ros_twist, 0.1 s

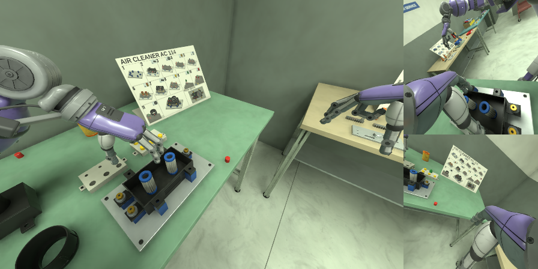R 438 -350 1052, 0 0 -100, 90 43 0, 96, tips 15 -12 123, 23 106 124, 6 106 125, -10 41 66. L 405 157 1000, 1 0 -100, -12 99 0, 84, tips 15 3 125, 24 -96 125, 6 -97 126, -10 -40 66. Base. Head 0 41. Camera 186 0 1267, 75 0 -66, 0 -100 0

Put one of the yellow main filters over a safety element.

right_twist: {linear: {x: 0.000, y: 0.000, z: 0.000}, angular: {x: 0.00, y: 0.00, z: 0.00}}
right_gripper: {position: 0.096}
right_thumb: {thumb_x: 0.000, thumb_y: 0.000, thumb_z: 0.000}
right_index: {index_x: 0.000, index_y: 0.000, index_z: 0.000}
right_middle: {middle_x: 0.000, middle_y: 0.000, middle_z: 0.000}
right_ring: {ring_x: 0.000, ring_y: 0.000, ring_z: 0.000}
left_twist: {linear: {x: 0.110, y: 0.133, z: 0.066}, angular: {x: 0.02, y: -0.01, z: 0.65}}
left_gripper: {position: 0.085}
left_thumb: {thumb_x: 0.000, thumb_y: 0.000, thumb_z: 0.000}
left_index: {index_x: 0.000, index_y: 0.000, index_z: 0.000}
left_middle: {middle_x: 0.000, middle_y: 0.000, middle_z: 0.000}
left_ring: {ring_x: 0.000, ring_y: 0.000, ring_z: 0.000}
cmd_vel: {linear: {x: 0.000, y: 0.000}, angular: {z: 0.00}}
head: {pan: 0.00, tilt: 0.00}
